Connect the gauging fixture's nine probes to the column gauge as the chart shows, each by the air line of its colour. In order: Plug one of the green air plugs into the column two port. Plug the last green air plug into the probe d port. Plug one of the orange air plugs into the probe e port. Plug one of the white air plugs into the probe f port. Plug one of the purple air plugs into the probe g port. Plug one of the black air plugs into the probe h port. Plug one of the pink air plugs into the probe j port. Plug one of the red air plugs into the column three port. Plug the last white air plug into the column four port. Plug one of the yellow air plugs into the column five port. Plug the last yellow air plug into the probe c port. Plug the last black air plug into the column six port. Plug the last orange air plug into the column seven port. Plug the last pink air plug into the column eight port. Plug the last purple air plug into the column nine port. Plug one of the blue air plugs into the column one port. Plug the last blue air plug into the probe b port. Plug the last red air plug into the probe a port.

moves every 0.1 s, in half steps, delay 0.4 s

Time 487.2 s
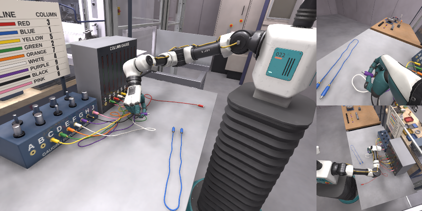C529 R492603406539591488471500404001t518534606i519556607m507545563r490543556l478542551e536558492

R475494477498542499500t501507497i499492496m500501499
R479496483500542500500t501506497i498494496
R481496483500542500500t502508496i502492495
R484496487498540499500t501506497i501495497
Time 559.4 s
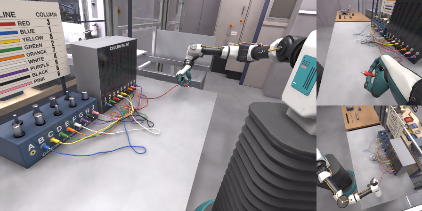C529 R552603497525586456413500451002t518534606i519557608m506545563r490542556l478542551e632547501

B501501501
B505506504
B510513508
B516519512
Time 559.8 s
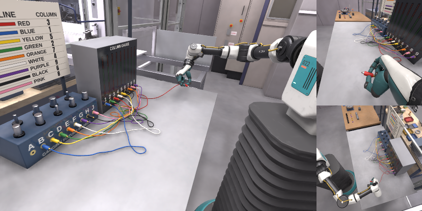C529 R552603497524587457413500451002t518534606i519557608m506545563r490542556l478542551e632546501

B521526516
R496498494 B527533520
B531538524
B535543527
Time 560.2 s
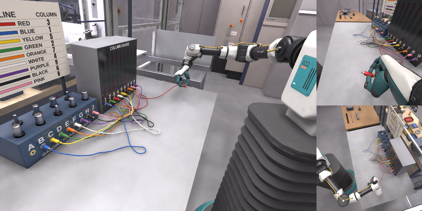C529 R547603492525587457413500450002t518534606i519557608m506545563r490542556l478542551e629546499

B538548529
B540550531
B542553533
B544556535
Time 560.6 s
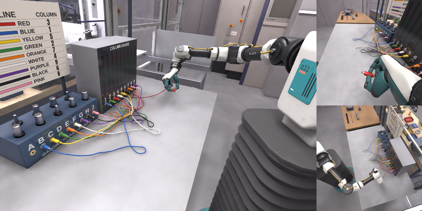C529 R528603472527587459417500445002t518534606i519557608m506545563r490542556l478542551e611546485

B544557535
B544556535
B545556535
B543554533
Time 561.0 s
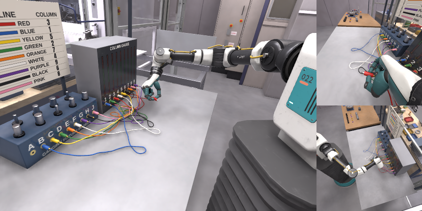C529 R501603439531587461422500437002t518534606i519557608m506545563r490542556l478542551e584546461

B541552532
B538549530
B535544527
B531539524
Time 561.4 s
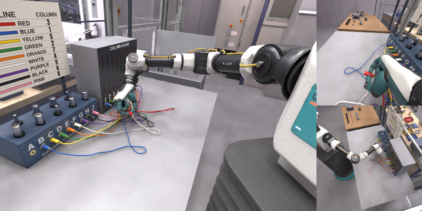C529 R476603401535587465429500429002t518534606i519557608m506545563r490542556l478542551e556546431

B528534522
B523527518
B517521513
B512515509
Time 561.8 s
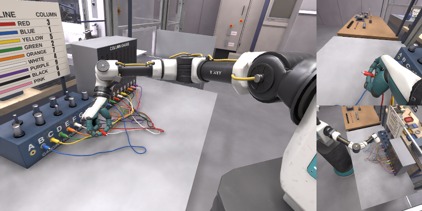C529 R458603367538587468435500424002t518534606i519557608m506545563r490542556l478542551e535546403

B506508505
hold
hold
hold
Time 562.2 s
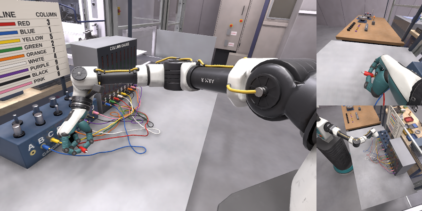C529 R450603347540587470439500421002t518534606i519557608m506545563r490542556l478542551e523546385

hold
hold
hold
hold
